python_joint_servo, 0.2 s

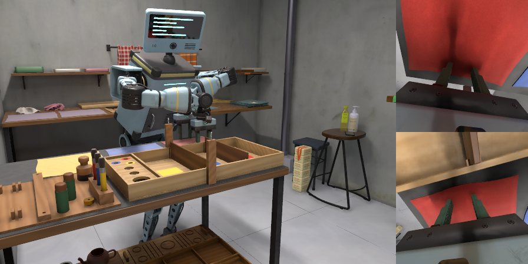R joints 111 36 -90 99 -97 86 83, 517 -164 22, 1 0 -100, -33 -94 0, 44. L joints 125 -6 -106 102 -87 72 -92, 338 -101 23, 0 0 -100, -33 -94 0, 44. Torso joints 382. Base. Camera 1393 -1180 377, -65 73 -21, 75 67 -1
right.servo_j([1.941, 0.632, -1.577, 1.735, -1.697, 1.503, 1.446])
right.gripper.move(0.044)
left.servo_j([2.188, -0.104, -1.846, 1.787, -1.517, 1.264, -1.611])
left.gripper.move(0.044)
torso.move(0.382)
base.move(0.000, 0.000, 0.000)

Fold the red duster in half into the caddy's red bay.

right.servo_j([1.936, 0.629, -1.579, 1.729, -1.701, 1.498, 1.444])
left.servo_j([2.182, -0.107, -1.851, 1.780, -1.522, 1.261, -1.613])
